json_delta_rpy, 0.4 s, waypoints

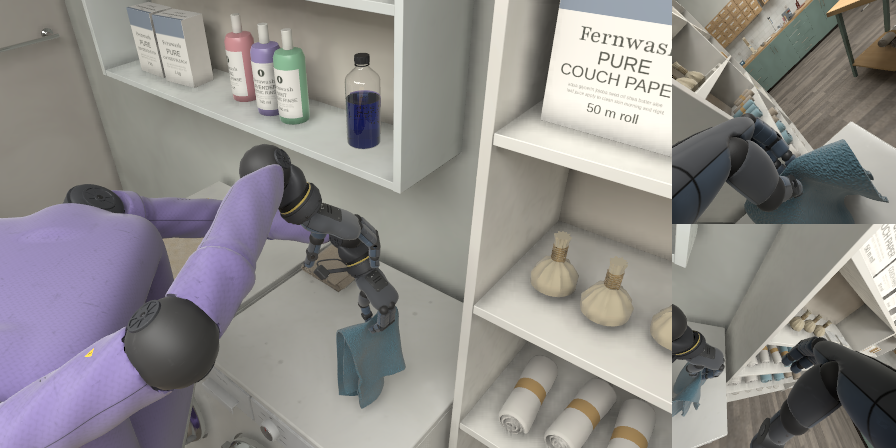R 490 73 510, 0 0 -100, 100 0 0, 83, tips 17 -11 104, 26 92 107, 7 92 107. L 555 194 237, -2 0 -100, -68 73 2, 5, tips 16 -18 105, 26 -38 106, 7 -39 106. Camera 478 -628 1062, 1 82 -57, 100 -4 -5

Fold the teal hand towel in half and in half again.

{"right": {"position": {"x": 0.2, "y": -0.3, "z": 0.0}}, "left": {"position": {"x": -6.6, "y": -3.4, "z": -8.2}, "rotation": {"roll": 12.5, "pitch": 11.3, "yaw": 1.2}, "grip": 0.00, "thumb": {"thumb_x": 4.1, "thumb_y": -34.2, "thumb_z": -12.8}, "index": {"index_x": 0.0, "index_y": 19.1, "index_z": -13.9}, "middle": {"middle_x": 0.0, "middle_y": 10.3, "middle_z": -6.2}}}
